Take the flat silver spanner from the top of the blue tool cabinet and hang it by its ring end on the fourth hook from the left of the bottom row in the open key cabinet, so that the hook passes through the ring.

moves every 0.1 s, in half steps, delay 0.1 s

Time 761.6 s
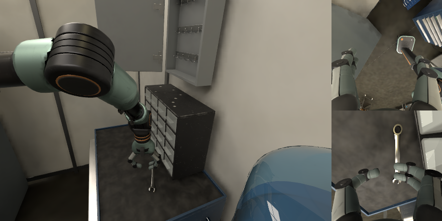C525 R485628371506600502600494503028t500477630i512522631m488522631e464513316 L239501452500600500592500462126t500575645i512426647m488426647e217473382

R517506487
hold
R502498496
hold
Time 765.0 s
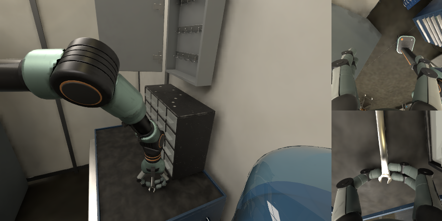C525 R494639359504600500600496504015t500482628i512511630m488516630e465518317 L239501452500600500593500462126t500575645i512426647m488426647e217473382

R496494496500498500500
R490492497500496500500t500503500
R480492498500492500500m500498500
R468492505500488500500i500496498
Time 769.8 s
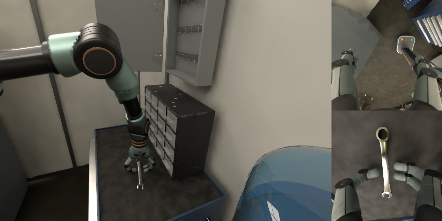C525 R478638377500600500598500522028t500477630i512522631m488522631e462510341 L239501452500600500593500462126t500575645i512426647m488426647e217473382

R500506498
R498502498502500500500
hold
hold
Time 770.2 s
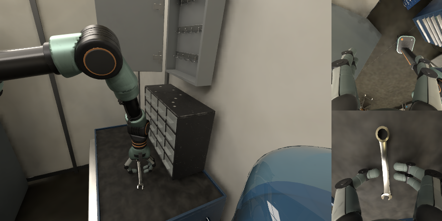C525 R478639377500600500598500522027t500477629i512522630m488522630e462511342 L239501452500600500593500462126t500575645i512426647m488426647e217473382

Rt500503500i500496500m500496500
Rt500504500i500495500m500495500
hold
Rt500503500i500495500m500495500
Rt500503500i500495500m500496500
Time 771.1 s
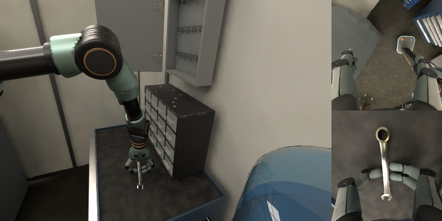C525 R478639377500600500597500522013t500483629i512513630m488513630e462511342 L239501452500600500593500462126t500575645i512426647m488426647e217473382

Rt500501500i500496500m500496500
Ri500499500m500499500
Rt500502499i500498499m500499499
Rt500503498m500499498
Rt500504498i500497499m500498499
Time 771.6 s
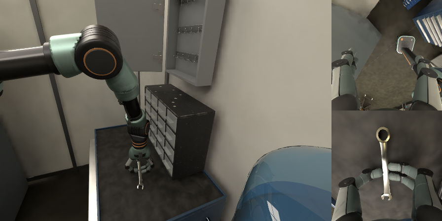C525 R478639377500600500598500522009t500484629i512510631m488511630e462511342 L239501452500600500592500462126t500575645i512426647m488426647e217473382

hold
R500498496
R500494496
R498490496
R498486498
R500480498
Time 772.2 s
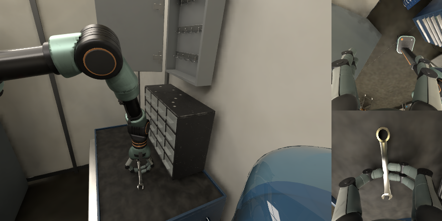C525 R478638377500600500598500522008t500485629i512510631m488510630e462510341 L239501452500600500593500462126t500575645i512426647m488426647e217473382

R500474498t500504499i500496498m500496499
R498468498
R498466498t500505498m500495498
R498476496i500495497
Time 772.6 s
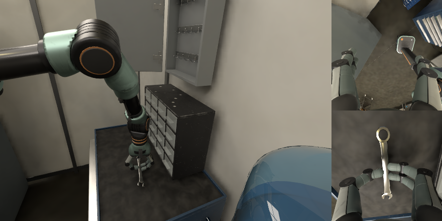C525 R478634377500600500598500522007t500486629i512510631m488510631e462508336 L239501452500600500593500462126t500575645i512426647m488426647e217473382

hold
hold
hold
R488482505500502500500
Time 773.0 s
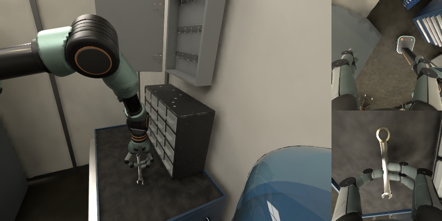C525 R478631377500600500598500522007t500486630i512510631m488510631e463507333 L239501452500600500593500462126t500575645i512426647m488426647e217473382

R477462512502504498500
R468442523504510496500
R462428531505516492500
R463414537507522487500
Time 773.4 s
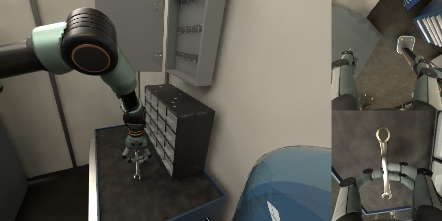C525 R474625380501600501598498519007t500486630i512510631m488510631e462504329 L240501452500600500593500462126t500575645i512426647m488426647e217473382

R467404541509526485500
R475404536511528483500
R482406530514530479500
R490414523516530479500
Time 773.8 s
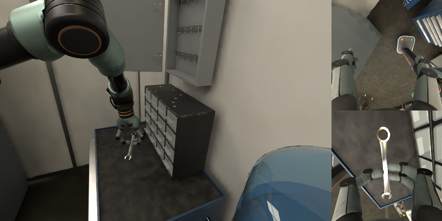C525 R468606388513599506599487501007t500486630i512510631m488510631e459495325 L239501452500600500593500462126t500575645i512426647m488426647e217473382

R495418518516530481500
R499424514518530480500
R503426514520530480500
R505430512522528480500
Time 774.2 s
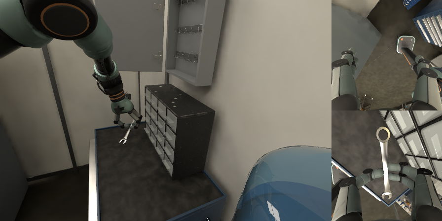C525 R467589393529595513594474478007t500486630i512510631m488510631e456488320 L239501452500600500593500462126t500575645i512426647m488426647e217473382

R509432509523526482500
R511432509523526482500
R513432509525526482500
R515436507525526484500
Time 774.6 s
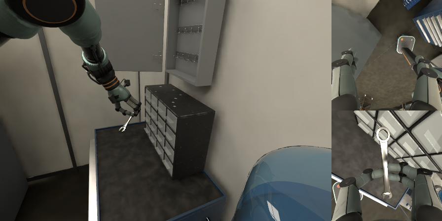C525 R469575396545587521584467456007t500486630i512510631m488510631e452483316 L239501452500600500593500462126t500575645i512426647m488426647e217473382

R517436507527526484500
R519436506529524486500
R521436506529522486500
R525436508531522485500
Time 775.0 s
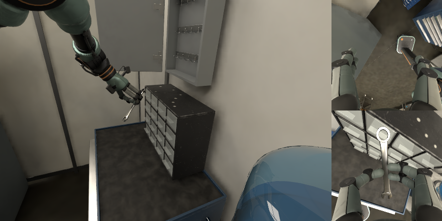C525 R473562398559576527570469436007t500486630i512510631m488510631e449479313 L239501452500600500593500462126t500575645i512426647m488426647e217473382

R527436508531522487500
R533434509531522487500
R539434511531522487500
R553432514531522489500
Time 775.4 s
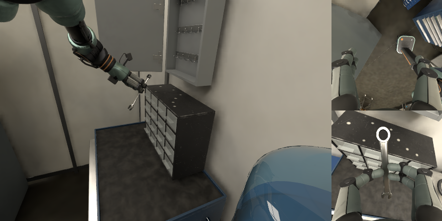C525 R479548400570564532556479420007t500486630i512510631m488510631e447477310 L239501452500600500593500462126t500575645i512426647m488426647e217473382

R565434515531520491500
R584442515528518494500
R592456515522514496500
R592472515514510499500
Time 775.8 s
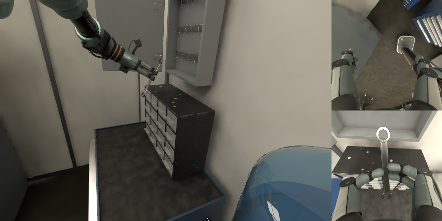C525 R492535404578553533543494410007t500486630i512510631m488510631e447477309 L239501452500600500593500462126t500575645i512426647m488426647e217473382

R583484513506506500500
R569494512502502500500
R553496512
R537498509
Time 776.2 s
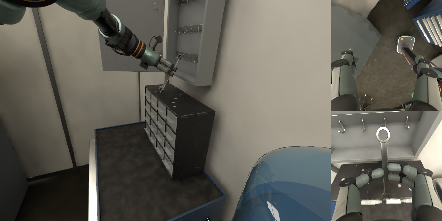C525 R510532407580551532538500407007t500486630i512510631m488510631e449478313 L240501452500600500593500462126t500575645i512426647m488426647e217473382

R525498506500500500500
R514500503i500496498
R506498502
hold
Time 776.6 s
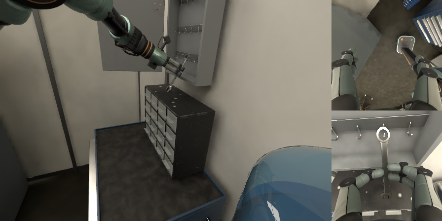C525 R516532409580551532538500407007t500486630i512510631m488510631e449478317 L239501452500600500593500462126t500575645i512426647m488426647e217473382

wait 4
R498498496
hold
R498496496
hold
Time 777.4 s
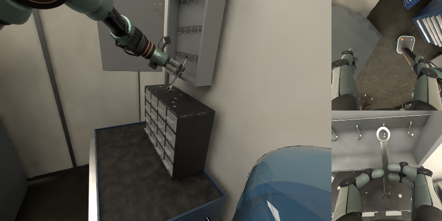C525 R516532409580551533538500407007t500486630i512510631m488510631e449478317 L239501452500600500593500462126t500575645i512426647m488426647e217473382

hold
R502502498
R506504500
R512508503
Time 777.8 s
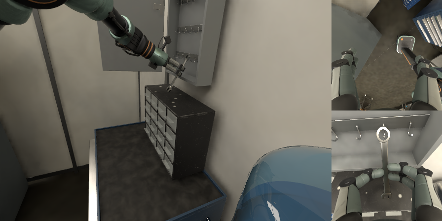C525 R517532409580551532538500407007t500486630i512510631m488510631e449478317 L239501452500600500593500462126t500575645i512426647m488426647e217473382

R514508505
R514510505
R512510503
R510510501
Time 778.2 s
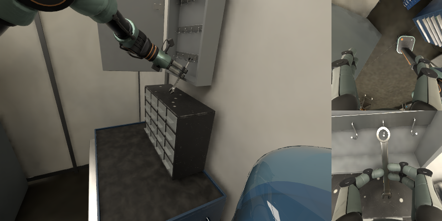C525 R520534411580551532538500407007t500486630i512510631m488510631e449478320 L239501452500600500593500462126t500575645i512426647m488426647e217473382

R508510499502500500500
R504506500
hold
R500498498
